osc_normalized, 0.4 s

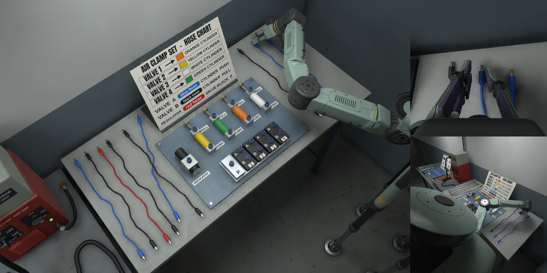R 947 -57 909, 63 12 -77, -9 -97 -22, 26. Base. Camera 161 948 2236, 38 -31 -87, -69 -72 -5

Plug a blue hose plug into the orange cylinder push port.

[-0.009, 0.007, -0.172, 0.000, 0.000, 0.000, 0.57, 0.000, 0.000, 0.000]
